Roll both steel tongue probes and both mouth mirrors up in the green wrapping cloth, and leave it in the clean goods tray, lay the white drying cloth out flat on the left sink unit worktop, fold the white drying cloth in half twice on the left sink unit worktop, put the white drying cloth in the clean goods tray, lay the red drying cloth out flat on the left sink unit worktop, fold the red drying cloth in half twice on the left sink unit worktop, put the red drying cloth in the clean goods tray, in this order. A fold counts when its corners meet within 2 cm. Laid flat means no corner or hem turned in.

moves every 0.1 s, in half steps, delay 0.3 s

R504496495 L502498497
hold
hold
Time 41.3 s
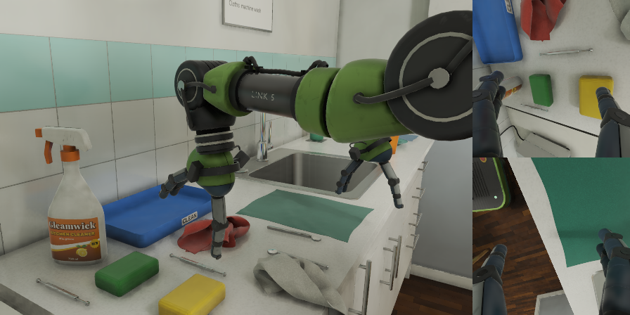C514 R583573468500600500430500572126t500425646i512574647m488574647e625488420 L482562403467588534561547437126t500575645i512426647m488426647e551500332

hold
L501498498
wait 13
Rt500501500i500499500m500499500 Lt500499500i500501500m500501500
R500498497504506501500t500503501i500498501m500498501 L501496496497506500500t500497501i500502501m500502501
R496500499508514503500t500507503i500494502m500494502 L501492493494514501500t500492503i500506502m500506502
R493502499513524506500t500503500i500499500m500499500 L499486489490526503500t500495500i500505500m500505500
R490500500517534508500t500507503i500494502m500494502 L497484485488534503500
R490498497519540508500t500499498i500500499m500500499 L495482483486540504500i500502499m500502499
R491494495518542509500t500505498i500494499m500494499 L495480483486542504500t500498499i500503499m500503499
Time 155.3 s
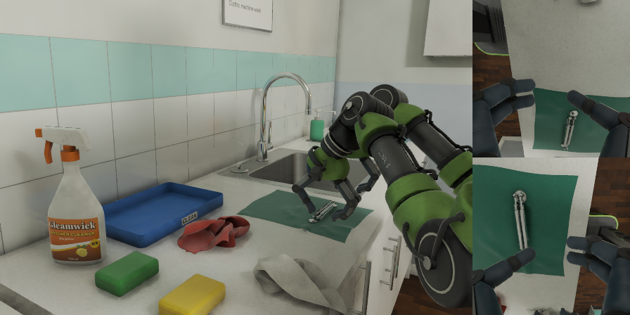C514 R573573476500600500589500454039t500471630i512527631m488527631e635559408 L549576439499600500418499557039t500528629i512472630m488472630e571553349

hold
hold
L500498497
hold
hold
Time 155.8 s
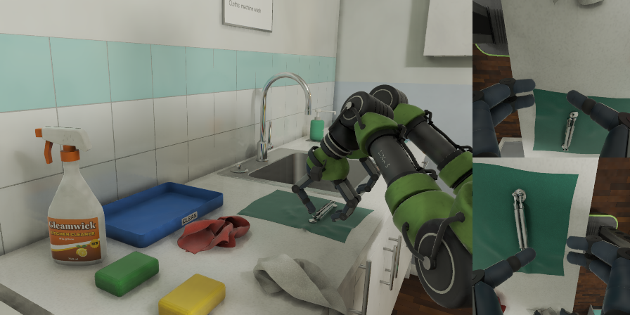C514 R573574476500600500589500454039t500471630i512527631m488527631e635559408 L549576439499600500418500557039t500528629i512472630m488472630e571553349

Lt500502502i500499502m500498502
Lt500513511i500489511m500489511
Lt500529517i500472517m500472517
Lt500539514i500465514m500465514
Lt500533507i500469507m500470507
Li500483501
Lt500509499i500489499m500489499
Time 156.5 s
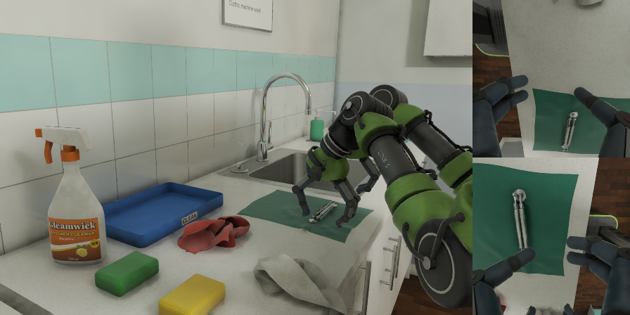C514 R573574476500600500589500454039t500471630i512527631m488527631e635559408 L549576439499600500418500557090t500554645i512447646m488447646e571553349

hold
hold
Rt500498502i500502502m500502502
Rt500487511i500512510m500512510
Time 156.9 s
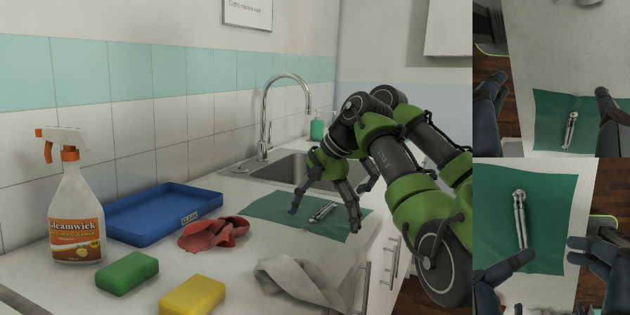C514 R573574476500600500589500454039t500471630i512527631m488527631e635559408 L549576439499600500418500557126t500575646i512427647m488428647e571553349

Rt500471516i500529516m500529516
Rt500461514i500536514m500536514
Rt500467506i500531507m500531507
Ri500517501
Rt500491499i500511499m500511499
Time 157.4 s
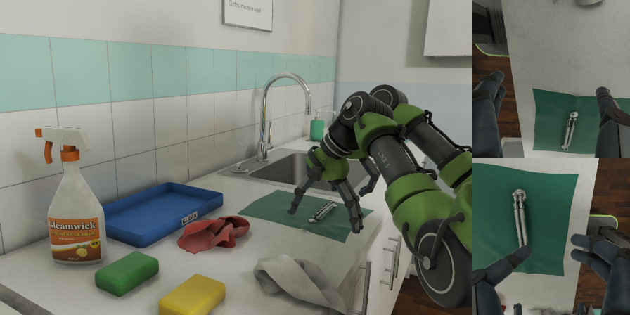C514 R573574476500600500589500454076t500453643i512546644m488546644e635559408 L549576439499600500418500557126t500575646i512426647m488426646e571553349

hold
hold
B500496500
B500485501
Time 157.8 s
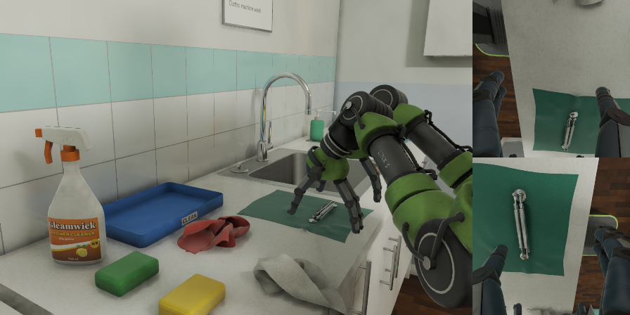C514 R573574476500600500589500454126t500426646i512572647m488572647e635559408 L549576439499600500418500557126t500575646i512426647m488426646e571553349

B501470502
L506500505 B502460502
B502457502
B501462502
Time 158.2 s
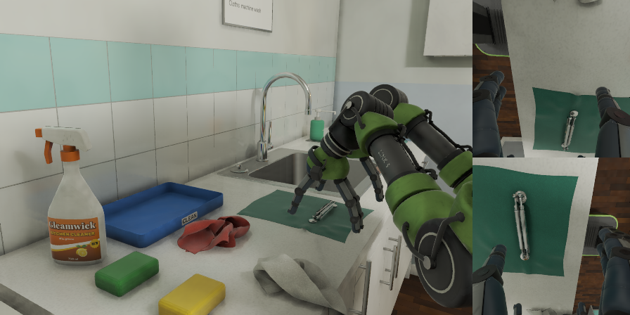C514 R574573478501600501589500455126t500425646i512575647m488574647e638559413 L550576441500600500418500557126t500575646i512426647m488426646e575553355

B500474501
B500490500
hold
hold
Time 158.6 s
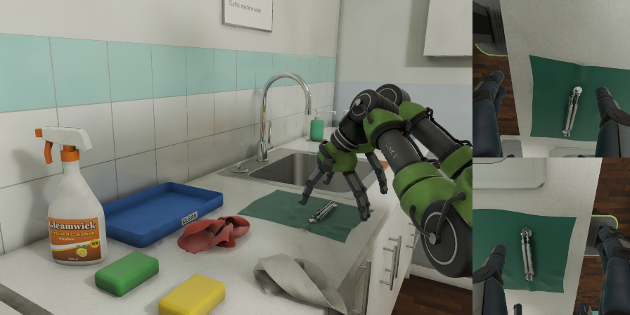C514 R584574496500600500589500455126t500425646i512575647m488574647e646559427 L560576458499600499418500557126t500575646i512426647m488426646e583553368

hold
hold
hold
L503498502500500500500
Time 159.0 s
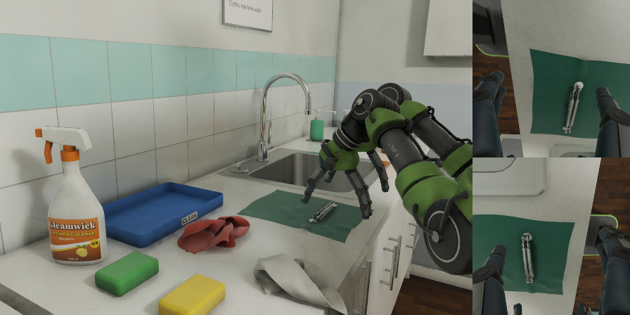C514 R583573493500600501589500455126t500425646i512575647m488574647e646559427 L559576456500600500418500557126t500575646i512426647m488426646e583553368

L501498496
hold
hold
hold
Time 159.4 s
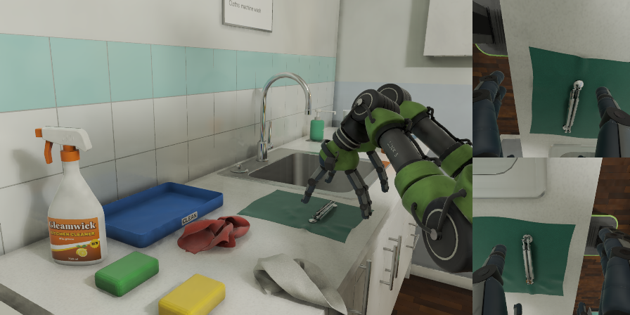C514 R584574495500600500589500455126t500425646i512575647m488574647e646559427 L560576458499600499418500557126t500575646i512426647m488426646e583553368

hold
hold
Rt500501500i500499500m500499500 Lt500499500i500501500m500501500
R499502494t500502500i500498500m500498500 L500500497t500498500
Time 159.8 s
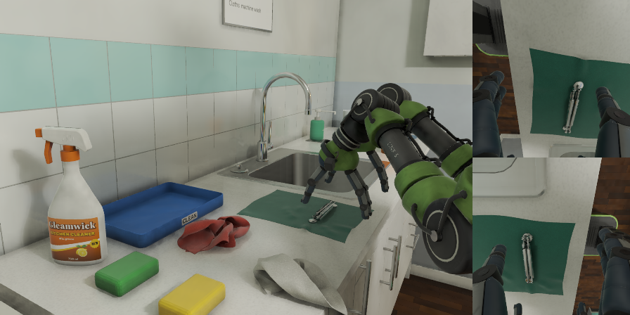C514 R583574495500600500589500455126t500425646i512575647m488574647e646559427 L560576457500600500418500557126t500575646i512426647m488426646e583553368

R497504490t500505501i500496501m500496501 L501504496t500495502i500504502m500504502
R497510485500502500500t500507500i500493500m500493500 L502508497t500494500i500507500m500507500
R496514482t500511499i500489499m500489499 L504510498t500489500i500511500m500512500
R496518479500502500500t500510499i500490499m500490499 L504512498t500491499i500509499
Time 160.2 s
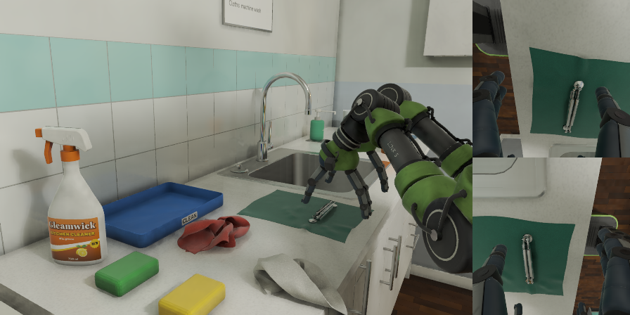C514 R583574495500600500589500455126t500426646i512573647m488573647e646559427 L560576458500600500418500557126t500573646i512427647m488427647e583553368

R495518481500502500500t500510499i500490499m500490499 L504514498t500491499i500509499m500510499
R495520478500504500500t500511500i500489500m500489500 L502514497t500491499i500510499m500511499
R495520478t500512500i500488500m500488500 L501514498t500490500i500511500m500511500
R495518478t500512500i500488500m500488500 L503514500500498500500t500489500i500511500m500512500
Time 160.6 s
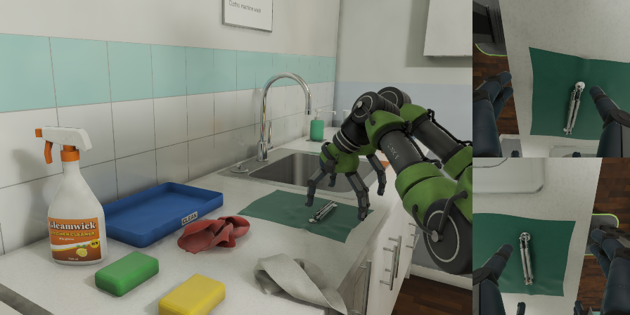C514 R583576492500600500589500454106t500438646i512561647m488561647e648559424 L560578458500600500418500557107t500563646i512438647m488439647e583553367

R496518479500502500500t500512500i500488500m500488500 L503514500t500489500i500512500m500513500
R495520481t500512500i500488500m500488500 L504514498t500489500i500512500m500512500
R495522483500502500500t500512500i500488500m500488500 L502518497t500489500i500512500m500512500
R497526488t500512500i500488500m500488500 L502524497t500489500i500512500m500512500
